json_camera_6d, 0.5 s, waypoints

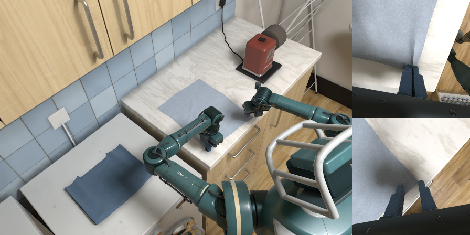R 357 -18 1453, 1 33 94, 98 -17 5, 28. L 143 138 1376, -1 70 72, 65 55 -52, 2. Camera 2069, -7 -64 -77
{"right": {"position": [0.357, -0.018, 1.453], "rotation": [-0.177, -0.927, 0.330, 0.984, -0.169, 0.054], "gripper": 0.028}, "left": {"position": [0.143, 0.138, 1.376], "rotation": [0.758, -0.461, 0.462, 0.652, 0.549, -0.523], "gripper": 0.002}}

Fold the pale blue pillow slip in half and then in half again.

{"right": {"position": [0.355, -0.010, 1.481], "rotation": [-0.184, -0.928, 0.324, 0.983, -0.173, 0.061], "gripper": 0.028}, "left": {"position": [0.143, 0.139, 1.378], "rotation": [0.758, -0.456, 0.466, 0.652, 0.548, -0.525], "gripper": 0.003}}
